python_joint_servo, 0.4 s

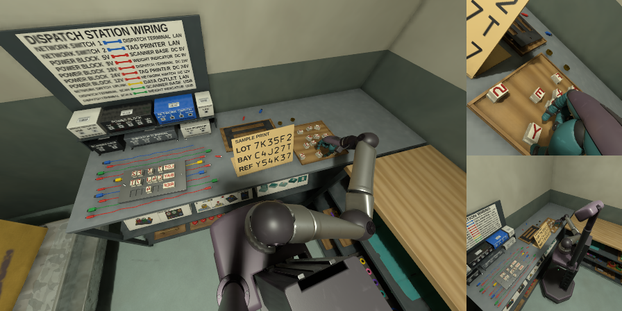R joints 105 112 113 71 -92 77 -46, 340 -517 56, 0 0 -100, 100 8 0, 25, tips 15 19 124, 15 75 126, 6 43 74, -10 40 66, -21 39 59. Torso joints 758. Base. Camera 8 127 773, 54 -18 -82, -32 -95 0
arm.servo_j([1.840, 1.952, 1.976, 1.247, -1.605, 1.349, -0.810])
arm.gripper.move(0.025)
arm.move_thumb(0.015, 0.019, 0.124)
arm.move_index(0.015, 0.075, 0.126)
arm.move_middle(0.006, 0.043, 0.074)
arm.move_ring(-0.010, 0.040, 0.066)
arm.move_little(-0.021, 0.039, 0.059)
torso.move(0.758)
base.move(0.000, 0.000, 0.000)

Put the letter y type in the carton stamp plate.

arm.servo_j([1.840, 1.956, 1.970, 1.250, -1.610, 1.340, -0.810])
arm.move_middle(0.006, 0.044, 0.073)
arm.move_little(-0.021, 0.039, 0.060)
